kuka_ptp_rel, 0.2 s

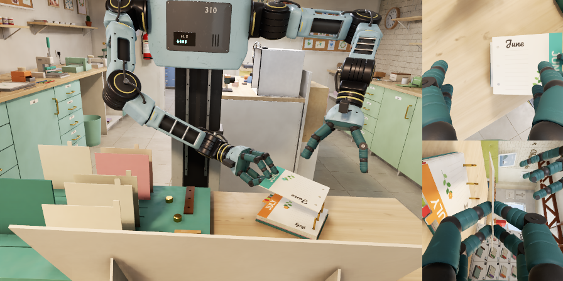R joints 43 -1 -118 75 -61 -55 120, 364 214 103, 66 74 -10, 5 10 99, 0, tips 19 -6 130, 19 6 130, -19 5 131, -19 -6 130. L joints 69 92 -93 119 -100 44 -95, 426 349 180, 36 -23 -91, -54 -84 0, 112, tips 18 66 131, 19 -66 131, -19 -66 131, -19 66 131. Torso joints 834. Base. Camera 1062 40 441, -94 2 -33, 0 100 4

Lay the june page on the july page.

R: PTP_REL {A1 -1.09, A2 -1.37, A3 -0.24, A4 -3.43, A5 -1.35, A6 0.29, A7 2.38}
L: PTP_REL {A1 -0.01, A2 0.05, A3 -0.01, A4 0.02, A5 0.01, A6 -0.04, A7 -0.03}
